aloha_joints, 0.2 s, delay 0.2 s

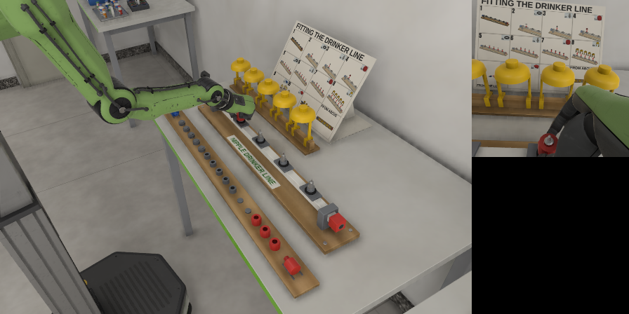R joints 13 -4 64 -32 37, 588 -94 101, 22 42 -88, 89 -46 0, 12, tips 15 28 124, 15 65 125, 7 44 65, -10 43 58. Torso joints 937. Base. Camera -48 -939 786, 45 63 -63, 78 -62 -7
[0.232, -0.064, 1.119, -0.567, 0.639, 0.12, 0.015, 0.028, 0.124, 0.015, 0.065, 0.125, 0.007, 0.044, 0.065, -0.010, 0.043, 0.058, 0.937, 0.000, 0.000, 0.000]

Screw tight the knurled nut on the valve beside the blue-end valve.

[0.228, -0.063, 1.119, -0.556, 0.653, 0.17, 0.015, 0.024, 0.124, 0.015, 0.068, 0.126, 0.007, 0.044, 0.064, -0.010, 0.043, 0.057, 0.937, 0.000, 0.000, 0.000]
